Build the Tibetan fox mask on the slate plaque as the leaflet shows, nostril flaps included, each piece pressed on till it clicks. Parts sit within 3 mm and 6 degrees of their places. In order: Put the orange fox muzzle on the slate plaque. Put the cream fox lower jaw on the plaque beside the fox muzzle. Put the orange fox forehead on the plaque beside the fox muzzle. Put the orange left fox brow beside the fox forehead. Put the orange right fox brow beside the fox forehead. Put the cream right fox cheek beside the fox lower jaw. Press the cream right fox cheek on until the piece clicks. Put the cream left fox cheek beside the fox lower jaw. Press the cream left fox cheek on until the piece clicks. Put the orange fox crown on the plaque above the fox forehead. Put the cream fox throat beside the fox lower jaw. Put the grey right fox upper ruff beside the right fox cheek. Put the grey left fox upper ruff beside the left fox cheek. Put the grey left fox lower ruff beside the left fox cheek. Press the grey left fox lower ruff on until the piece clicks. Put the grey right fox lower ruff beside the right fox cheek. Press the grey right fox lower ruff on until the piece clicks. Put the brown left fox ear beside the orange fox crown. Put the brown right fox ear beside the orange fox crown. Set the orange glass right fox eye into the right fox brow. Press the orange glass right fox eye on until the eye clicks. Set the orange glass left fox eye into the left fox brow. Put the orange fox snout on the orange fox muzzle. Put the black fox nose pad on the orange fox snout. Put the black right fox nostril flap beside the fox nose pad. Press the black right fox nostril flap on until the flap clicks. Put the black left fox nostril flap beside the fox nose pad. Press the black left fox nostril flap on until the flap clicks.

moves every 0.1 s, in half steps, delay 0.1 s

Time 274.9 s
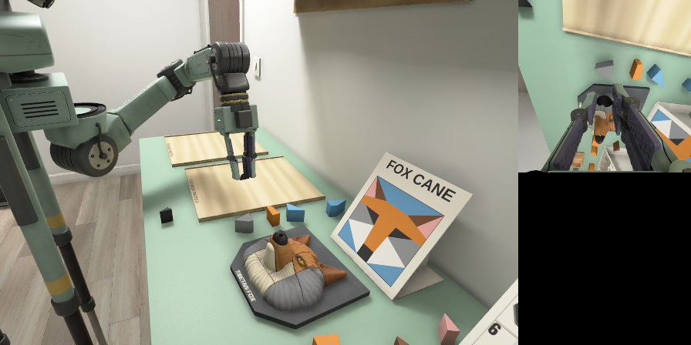C527 R495575395512596475586502551022e444540483

R550486403494498494500e581500434
R547488403e582512430
R547498406494498497500e571510430
R539514425496498496500e547504448
R529528446496498496500e531508466
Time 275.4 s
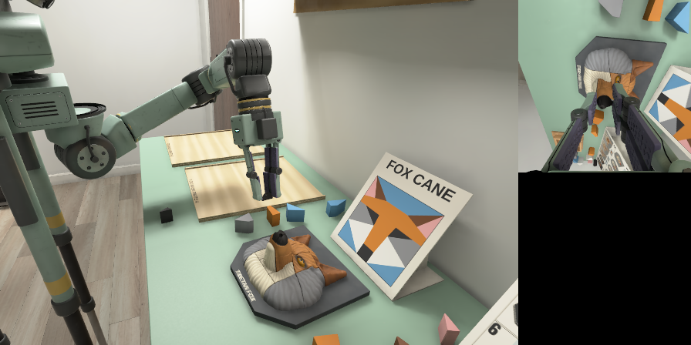C527 R507573372515595472586502552022e461540467

R517538472e516514487
R506542492
R501526501
R500508503
hold
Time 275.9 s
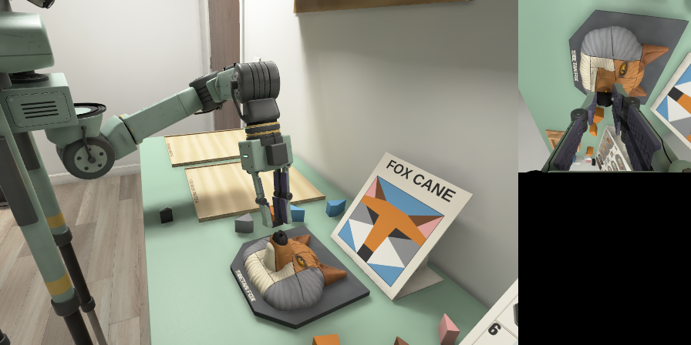C527 R511581364517594470585502553022e465543463

hold
R500510503500502500500
R499520501
R500520500
R500512500
